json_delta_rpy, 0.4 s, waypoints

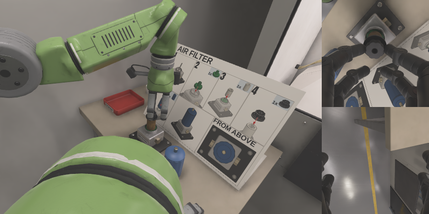R 442 -117 998, 34 8 -94, 92 21 34, 126, tips 18 -74 147, 18 74 147, -18 74 147, -18 -74 147. L 567 208 1006, 0 0 -100, 51 86 0, 24, tips 19 19 147, 18 -22 147, -18 -15 147, -18 15 147. Base. Camera 360 -178 1338, 40 71 -58, 90 -43 8

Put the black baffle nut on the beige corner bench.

{"right": {"position": {"x": 0.0, "y": -0.5, "z": 0.6}, "rotation": {"roll": 0.2, "pitch": 0.9, "yaw": -0.1}, "thumb": {"thumb_x": 0.0, "thumb_y": 0.1, "thumb_z": 0.0}, "index": {"index_x": 0.0, "index_y": -0.1, "index_z": 0.0}, "middle": {"middle_x": 0.0, "middle_y": -0.1, "middle_z": 0.0}, "ring": {"ring_x": 0.0, "ring_y": 0.1, "ring_z": 0.0}}, "left": {"position": {"x": 1.5, "y": 12.4, "z": -0.3}, "rotation": {"roll": 0.1, "pitch": 0.1, "yaw": 43.5}, "grip": 0.04, "thumb": {"thumb_x": -0.2, "thumb_y": -19.0, "thumb_z": -8.5}, "index": {"index_x": 0.0, "index_y": 29.3, "index_z": -12.1}, "middle": {"middle_x": 0.0, "middle_y": 22.0, "middle_z": -10.7}, "ring": {"ring_x": 0.0, "ring_y": -22.9, "ring_z": -11.5}}, "base": {"forward": 0.1, "left": 0.1, "turn_left": 0.0}}
